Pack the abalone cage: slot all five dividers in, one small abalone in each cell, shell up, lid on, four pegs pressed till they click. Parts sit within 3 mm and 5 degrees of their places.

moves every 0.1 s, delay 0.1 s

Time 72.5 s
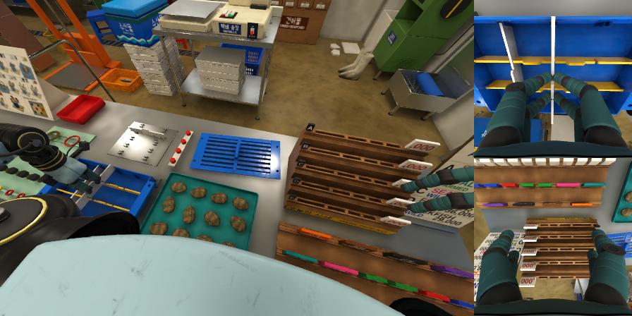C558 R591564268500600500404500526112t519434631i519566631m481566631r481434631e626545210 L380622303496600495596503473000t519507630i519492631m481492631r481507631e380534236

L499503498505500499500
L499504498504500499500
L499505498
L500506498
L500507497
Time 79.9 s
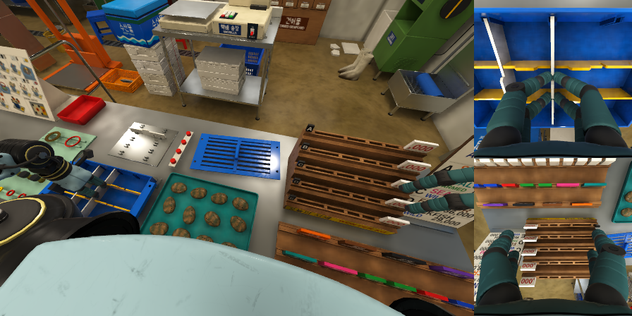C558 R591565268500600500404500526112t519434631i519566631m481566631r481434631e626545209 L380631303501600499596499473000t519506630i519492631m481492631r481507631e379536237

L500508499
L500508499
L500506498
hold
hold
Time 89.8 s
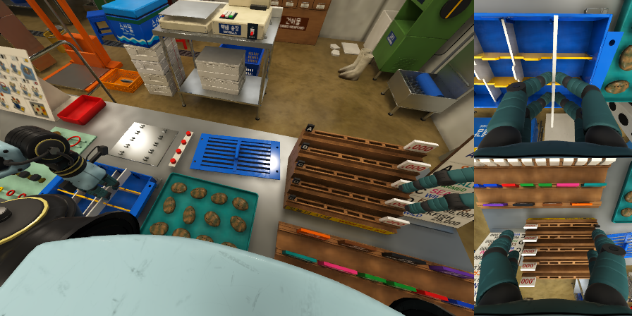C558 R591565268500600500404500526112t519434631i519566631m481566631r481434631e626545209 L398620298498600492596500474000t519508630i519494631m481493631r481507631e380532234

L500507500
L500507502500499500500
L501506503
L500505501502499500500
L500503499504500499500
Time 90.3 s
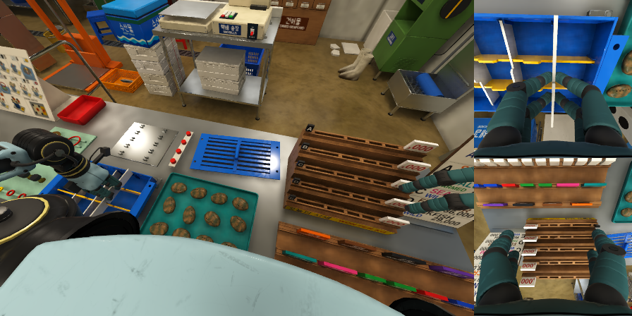C558 R591565268500600500404500526112t519434631i519566631m481566631r481434631e626545209 L399623299498600493597500475000t519508630i519494631m481493631r481507631e380533236

L500503498505500499500
L500503498505500499500
L500504498504500499500
L499504498504500499500
L499505497
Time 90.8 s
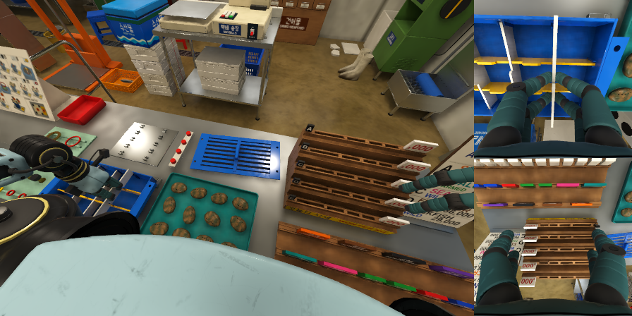C558 R591565268500600500404500526112t519434631i519566631m481566631r481434631e626545209 L399624298500600499597500475000t519508630i519494631m481493631r481507631e381532233

L499506497
L500508497
L500508498
L500508499
L499507499
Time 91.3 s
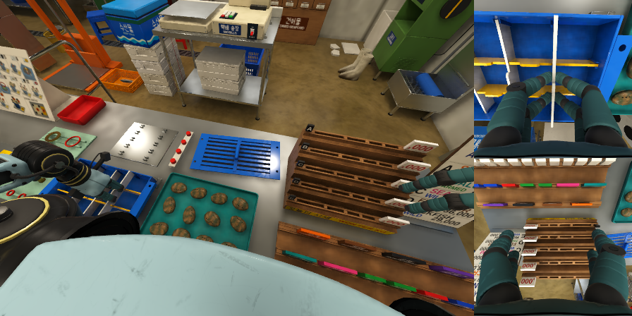C558 R591565268500600500404500526112t519434631i519566631m481566631r481434631e626545209 L399627298500600500597500475000t519508630i519494631m481493631r481507631e381532234

L499507499e497506506
L500508499
L500508499
L500508499
L500507498
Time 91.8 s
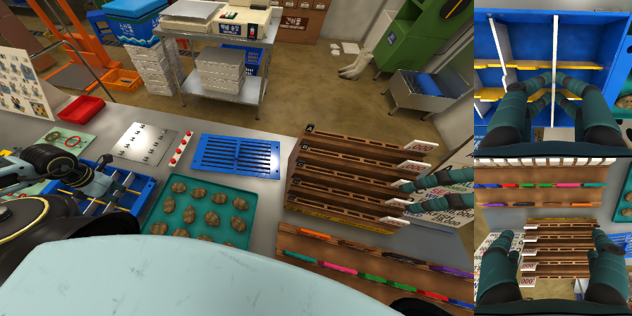C558 R591565268500600500404500526112t519434631i519566631m481566631r481434631e626545209 L398630298500600500597500475000t519508630i519494631m481493631r481507631e380533235

L500507498
L500507499
L500508499
L500508499
L500508499
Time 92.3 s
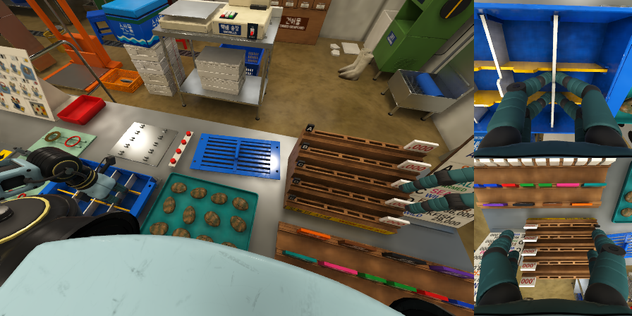C558 R591565268500600500404500526112t519434631i519566631m481566631r481434631e626545209 L399633298500600500597500475000t519508630i519494631m481493631r481507631e379534237

L500507499
hold
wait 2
L499500499
hold
hold
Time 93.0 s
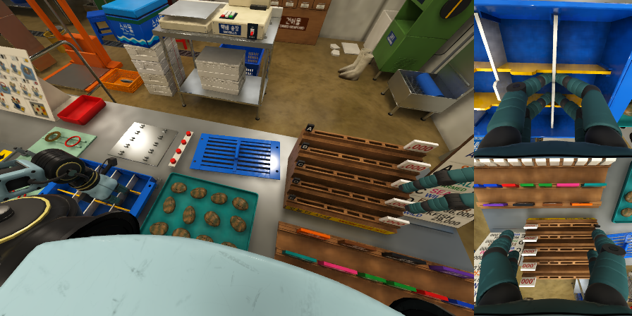C558 R591565268500600500404500526112t519434631i519566631m481566631r481434631e626545209 L398634298500600500597500475000t519508630i519494631m481493630r481507631e379534238

L500501499
hold
Lt500495498i500509496m500509496r500490496
Lt500501500i500501500m500500501r500501500
Lt500502500i500498500m500498500r500502500
Lt500504500i500496500m500496500r500504500
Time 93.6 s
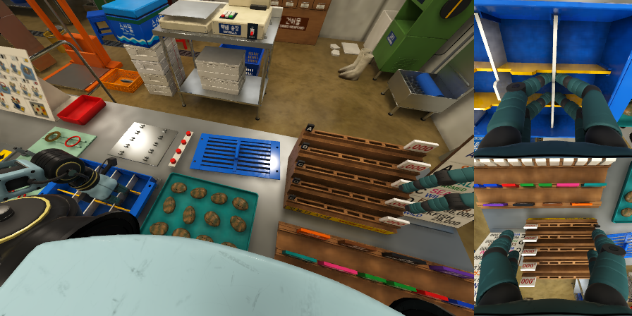C558 R591565268500600500404500526112t519434631i519566631m481566631r481434631e626545209 L398634298500600500597500475001t519510630i519492631m481491631r481509631e379534238

hold
hold
Li500496500m500497500r500502500
Lr500502500
L500497499t500501501
L500491499
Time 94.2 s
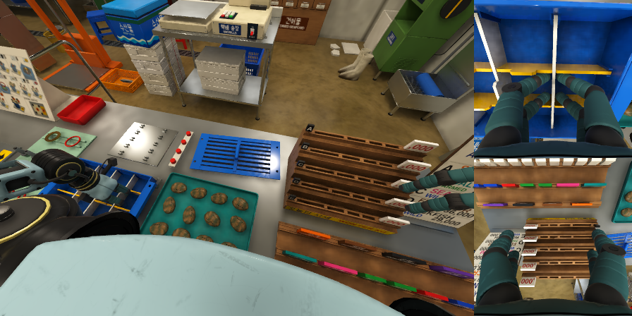C558 R591565268500600500404500526112t519434631i519566631m481566631r481434631e626545209 L398635298500600500597500475010t519513630i519487631m481487631r481513631e379534238

L500481499
L499470499
L499463498t500512500i500488500m500488500r500512500
L500460498t500518500i500482500m500481500r500518500e507496481
L500463498e507497486
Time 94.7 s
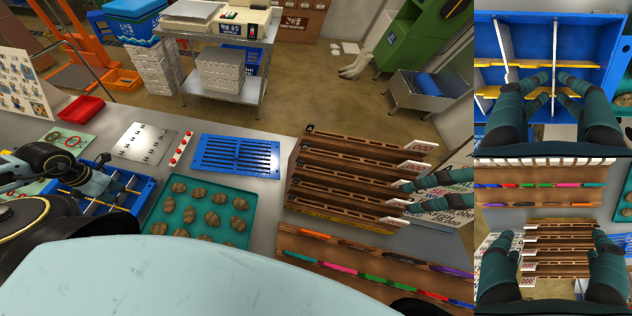C558 R591565268500600500404500526112t519434631i519566631m481566631r481434631e626545209 L398624298500600501597500475022t519520631i519481631m481481631r481519631e382531231

L500470499m500490500r500510500e504499490
L499480499
hold
hold
hold
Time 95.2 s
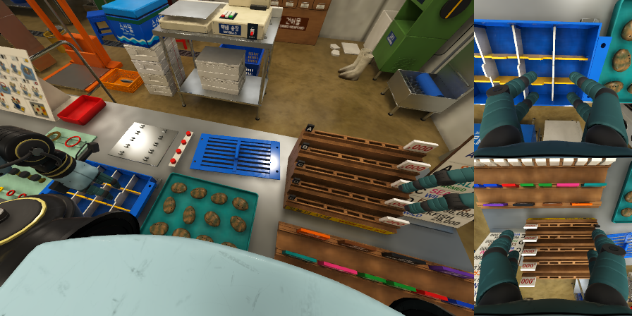C558 R591565268500600500404500526112t519434631i519566631m481566631r481434631e626545209 L398615298500600501597500475047t519532631i519468631m481468631r481531631e383531227

hold
hold
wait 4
B497501500
B488505500
B475510500
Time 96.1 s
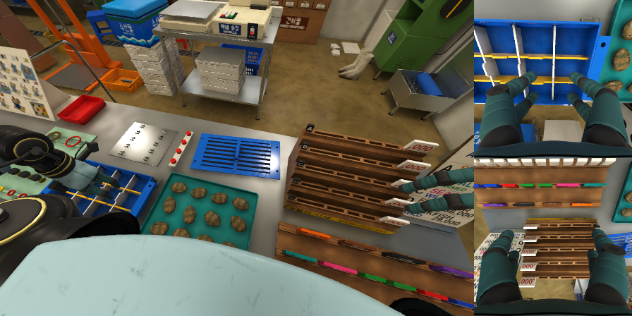C558 R590565268500600499404500526112t519434631i519566631m481566631r481434631e625545208 L398614297500600500597500475047t519532631i519468631m481468631r481532631e382530226

L497500496 B463514500
B454518500
B447521500
B444522500
B445521500
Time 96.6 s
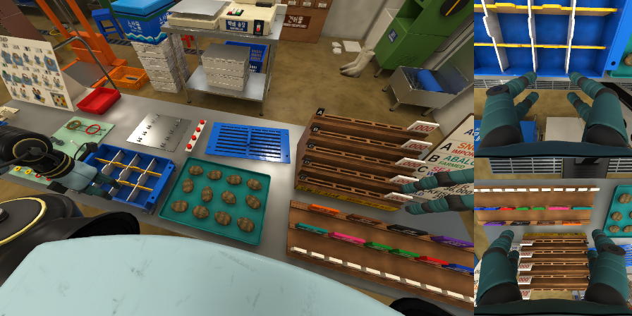C558 R591565268500600500404500526112t519434631i519566631m481566631r481434631e628545212 L398614298500600501597500475047t519532631i519468631m481468631r481532631e385531229

B449520500
B456517500
B465514500
B477509500
B490504500
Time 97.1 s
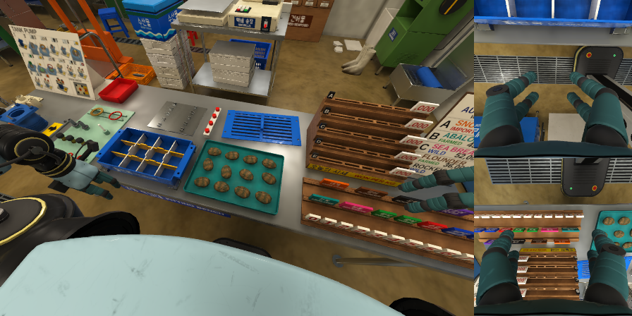C557 R591565269500600500404500526112t519434631i519566631m481566631r481434631e627545211 L399615299500600501597500475047t519532631i519468631m481468631r481532631e384531229

hold
hold
hold
hold
hold
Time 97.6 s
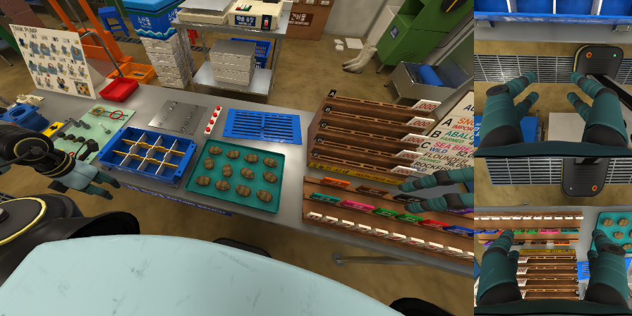C558 R591565268500600500404500526112t519434631i519566631m481566631r481434631e626545209 L398615298500600500597500475047t519532631i519468631m481468631r481532631e383531227

hold
hold
hold
hold
hold
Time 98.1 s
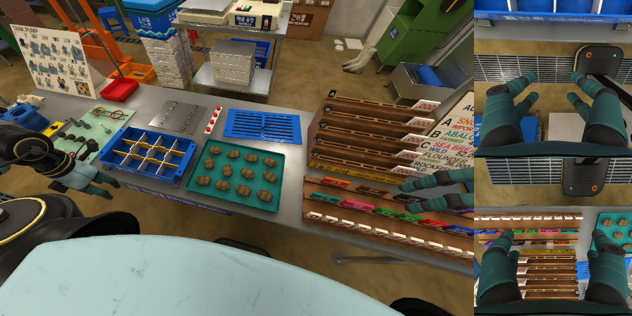C558 R591565268500600500404500526112t519434631i519566631m481566631r481434631e626545209 L398615298500600500597500475047t519532631i519468631m481468631r481532631e383531227

L507501505
L515501512
L526502523
L536503531
L546504538
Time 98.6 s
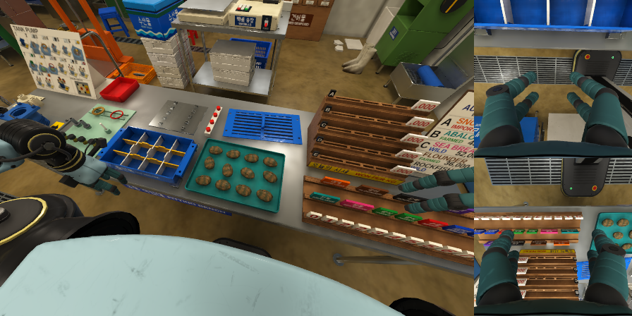C558 R591565268500600500404500526112t519434631i519566631m481566631r481434631e626545209 L405615304500600500597500475047t519532631i519468631m481468631r481532631e380533236

L553504541
L558504542500499500500
L561504541
L563504540501499499500
L564504538
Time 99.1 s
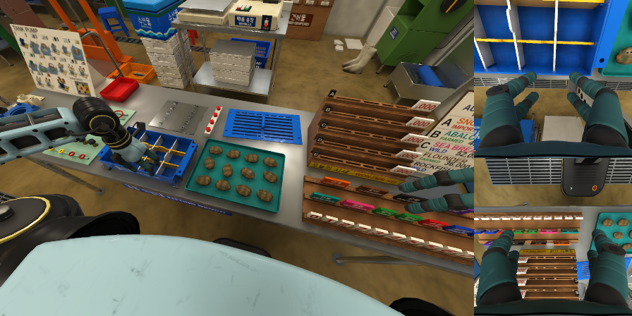C558 R591565268500600500404500526112t519434631i519566631m481566631r481434631e626545209 L426617320499600499597500476047t519532631i519468631m481468631r481532631e376542260

L564504538
L564504537e536536572
L564504537501499500500e543532568
L564504537e549527563
L563504537e553522557
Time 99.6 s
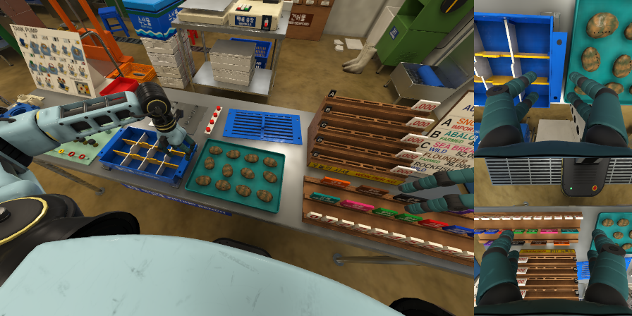C558 R591565268500600500404500526112t519434631i519566631m481566631r481434631e626545209 L455619337500600499597500477047t519532631i519468631m481468631r481532631e391559295

L562505536
L555512532
L545519526
L529524517
L515524509
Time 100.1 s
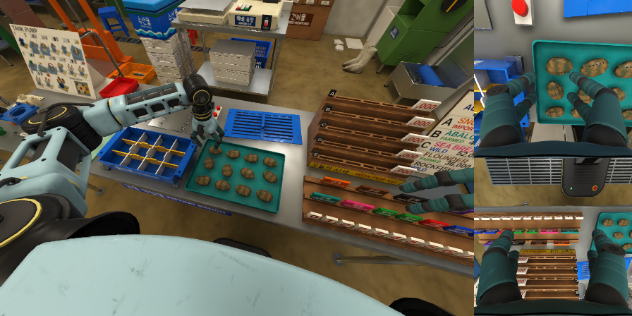C558 R590565268500600500404500526112t519434631i519566631m481566631r481434631e625545209 L477624349500600499597500477047t519532631i519468631m481468631r481532631e411566310

L505517503
L500509501
hold
hold
hold
hold
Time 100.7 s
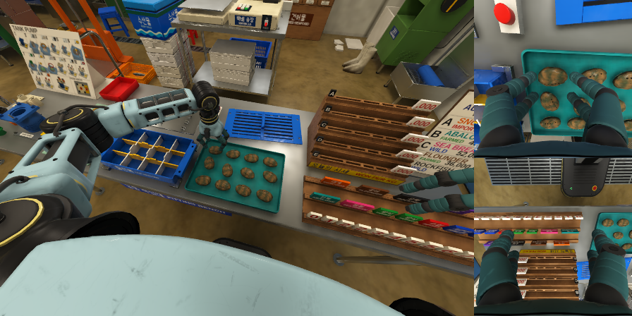C558 R591565268500600500404500526112t519434631i519566631m481566631r481434631e626545209 L478628351500600500597500477047t519532631i519468631m481468631r481532631e412568310

hold
L499506498500496500500
L499513498500494500500
L499520498500494500500
L499523498
L499522499
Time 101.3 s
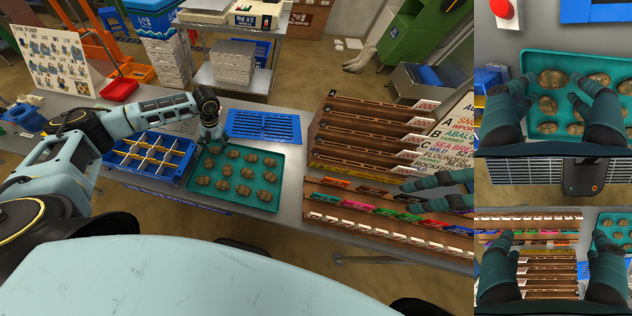C558 R591565268500600500404500526112t519434631i519566631m481566631r481434631e626545209 L478633350500600500599500483047t519532631i519468631m481468631r481532631e413570310

L500519499
L500513499
hold
L499502499
hold
